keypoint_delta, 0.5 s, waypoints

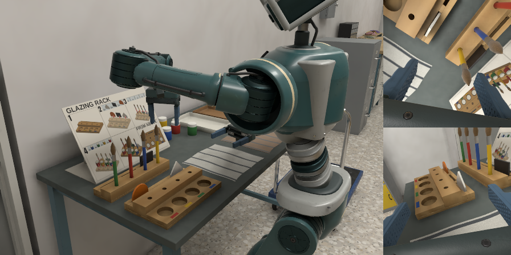R 124 497 1200, -77 9 -63, -63 0 78, 110. L -100 391 1125, 1 100 7, -97 -1 24, 80. Base. Camera 614, 0 35 94, 100 1 0

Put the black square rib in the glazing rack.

R500500500 L462488526538501544480499445 B500500500
